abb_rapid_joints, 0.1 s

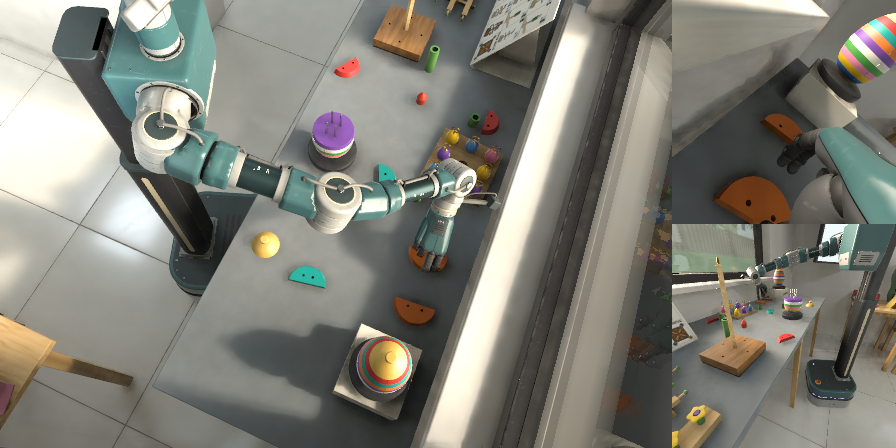R joints 76 15 -100 43 60 -102 136, 644 -226 853, -2 -10 -99, -25 -96 10, 57, tips 15 10 124, 23 83 125, 7 83 126, -10 40 66, -21 39 59. Torso joints 725. Base. Camera 384 -653 2061, 1 38 -93, 100 5 4
MoveAbsJ [76.1,14.6,-99.6,42.7,60.1,-102.1,136.0], vmax, fine, tool0;
g_MoveTo 57.4;
Set_thumb [15.3,10.3,124.4];
Set_index [23.4,82.7,125.4];
Set_middle [6.7,82.7,125.6];
Set_ring [-9.7,39.9,65.7];
Set_little [-20.8,39.2,59.1];
Set_torso [725.0];
Set_base [0.0,0.0,0.0];

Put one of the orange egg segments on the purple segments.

MoveAbsJ [76.1,14.8,-99.6,43.1,60.1,-102.2,136.2], vmax, fine, tool0;
g_MoveTo 58.4;
Set_thumb [15.4,9.2,124.4];
Set_index [23.4,84.3,125.4];
Set_middle [6.7,84.2,125.6];
Set_ring [-9.8,40.3,65.4];
Set_little [-20.6,39.0,58.5];
Set_base [0.0,0.1,0.0];
